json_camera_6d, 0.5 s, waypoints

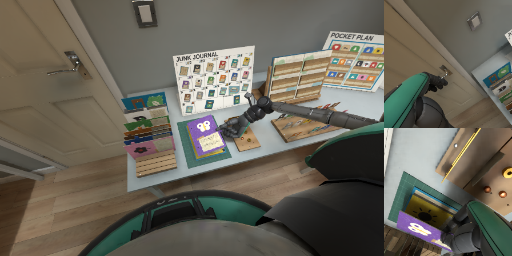R 124 10 641, -97 25 1, 17 61 77, 0, tips 15 40 124, 16 53 126, 7 45 63, -10 43 56, -22 42 51. L -363 -163 191, -1 56 83, 25 80 -54, 96, tips 15 12 123, 21 -106 124, 4 -106 125, -13 -107 122, -28 -104 102. Base. Head -14 54. Camera 577, 1 -56 -83
{"right": {"position": [0.124, 0.010, 0.641], "rotation": [-0.189, -0.750, 0.634, 0.166, 0.612, 0.773], "gripper": 0.000, "thumb": [0.015, 0.040, 0.124], "index": [0.016, 0.053, 0.126], "middle": [0.007, 0.045, 0.063], "ring": [-0.010, 0.043, 0.056], "little": [-0.022, 0.042, 0.051]}, "left": {"position": [-0.363, -0.163, 0.191], "rotation": [0.969, -0.199, 0.144, 0.246, 0.803, -0.543], "gripper": 0.096, "thumb": [0.015, 0.012, 0.123], "index": [0.021, -0.106, 0.124], "middle": [0.004, -0.106, 0.125], "ring": [-0.013, -0.107, 0.122], "little": [-0.028, -0.104, 0.102]}, "base": [0.000, 0.000, 0.000], "head": [-0.249, 0.947]}

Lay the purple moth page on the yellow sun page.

{"right": {"position": [0.121, 0.020, 0.651], "rotation": [-0.182, -0.753, 0.632, 0.165, 0.610, 0.775], "gripper": 0.000, "thumb": [0.017, 0.048, 0.122], "index": [0.018, 0.044, 0.123], "middle": [0.007, 0.045, 0.063], "ring": [-0.010, 0.043, 0.056], "little": [-0.022, 0.042, 0.051]}, "left": {"position": [-0.363, -0.162, 0.191], "rotation": [0.969, -0.199, 0.144, 0.246, 0.803, -0.543], "gripper": 0.096, "thumb": [0.015, 0.012, 0.123], "index": [0.021, -0.106, 0.124], "middle": [0.004, -0.106, 0.125], "ring": [-0.013, -0.107, 0.122], "little": [-0.028, -0.104, 0.102]}, "base": [0.000, 0.000, 0.000], "head": [-0.249, 0.947]}
